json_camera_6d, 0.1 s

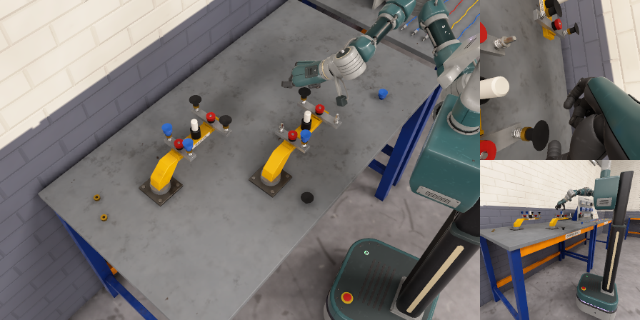R 188 -229 1522, -5 11 99, -100 1 -5, 30, tips 16 16 107, 16 78 108, 7 43 74, -10 41 66, -21 39 60. Base. Camera 2155, -2 -58 -82
{"arm": {"position": [0.188, -0.229, 1.522], "rotation": [0.017, 0.994, -0.110, -0.999, 0.012, -0.049], "gripper": 0.030, "thumb": [0.016, 0.016, 0.107], "index": [0.016, 0.078, 0.108], "middle": [0.007, 0.043, 0.074], "ring": [-0.010, 0.041, 0.066], "little": [-0.021, 0.039, 0.060]}, "base": [0.000, 0.000, 0.000]}

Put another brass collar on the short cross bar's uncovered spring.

{"arm": {"position": [0.165, -0.228, 1.501], "rotation": [0.043, 0.931, -0.362, -0.999, 0.033, -0.034], "gripper": 0.030, "thumb": [0.015, 0.016, 0.107], "index": [0.016, 0.078, 0.107], "middle": [0.007, 0.043, 0.074], "ring": [-0.010, 0.041, 0.066], "little": [-0.021, 0.039, 0.059]}, "base": [0.000, 0.000, 0.000]}
